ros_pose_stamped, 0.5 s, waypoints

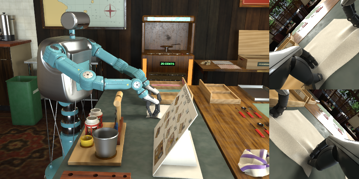R 681 -148 15, 0 0 -100, 96 28 -1, 0, tips 16 38 124, 21 52 125, 5 53 125. L 640 39 16, 0 0 -100, -98 -18 0, 28, tips 15 -26 124, 21 -69 126, 4 -69 125. Base. Camera 1016 -1549 601, -29 91 -28, 95 31 1
right_pose: {position: {x: 0.6812, y: -0.1477, z: 0.0149}, orientation: {x: -0.599, y: -0.801, z: 0.002, w: 0.002}}
right_gripper: {position: 0.0000}
right_thumb: {thumb_x: 0.0161, thumb_y: 0.0381, thumb_z: 0.1237}
right_index: {index_x: 0.0206, index_y: 0.0520, index_z: 0.1247}
right_middle: {middle_x: 0.0046, middle_y: 0.0531, middle_z: 0.1245}
left_pose: {position: {x: 0.6399, y: 0.0395, z: 0.0155}, orientation: {x: -0.769, y: 0.639, z: 0.000, w: 0.001}}
left_gripper: {position: 0.0279}
left_thumb: {thumb_x: 0.0153, thumb_y: -0.0258, thumb_z: 0.1244}
left_index: {index_x: 0.0209, index_y: -0.0687, index_z: 0.1258}
left_middle: {middle_x: 0.0037, middle_y: -0.0686, middle_z: 0.1253}
base: {forward: 0.0000, left: 0.0000, turn_left: 0.000}

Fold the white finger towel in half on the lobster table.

right_pose: {position: {x: 0.6812, y: -0.1489, z: 0.0119}, orientation: {x: -0.599, y: -0.801, z: 0.003, w: 0.002}}
right_thumb: {thumb_x: 0.0172, thumb_y: 0.0520, thumb_z: 0.1186}
right_index: {index_x: 0.0202, index_y: 0.0436, index_z: 0.1215}
right_middle: {middle_x: 0.0047, middle_y: 0.0495, middle_z: 0.1230}
left_pose: {position: {x: 0.6353, y: 0.0379, z: 0.0099}, orientation: {x: -0.769, y: 0.640, z: 0.001, w: 0.001}}
left_gripper: {position: 0.0280}
left_thumb: {thumb_x: 0.0154, thumb_y: -0.0251, thumb_z: 0.1243}
left_index: {index_x: 0.0209, index_y: -0.0685, index_z: 0.1258}
